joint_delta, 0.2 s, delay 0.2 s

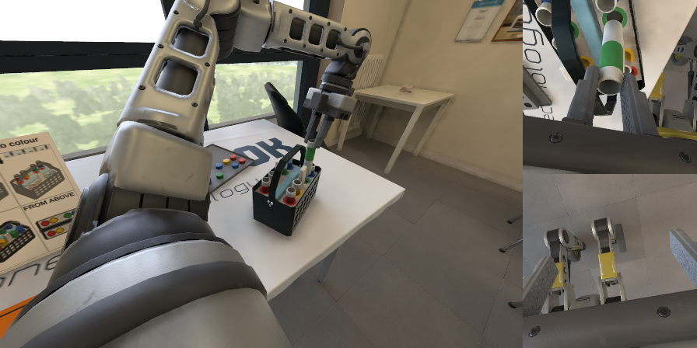R joints 107 49 -70 112 -65 115 -109, 351 -198 1047, 0 0 -100, 0 -100 0, 110. L joints -37 139 28 79 -47 96 10, 428 363 991, -28 1 -96, -6 -100 0, 23. Torso joints 302. Base. Head 58 36. Camera 87 74 1191, 43 69 -59, 85 -53 0

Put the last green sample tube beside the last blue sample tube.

L494494495511495482503477 E500500
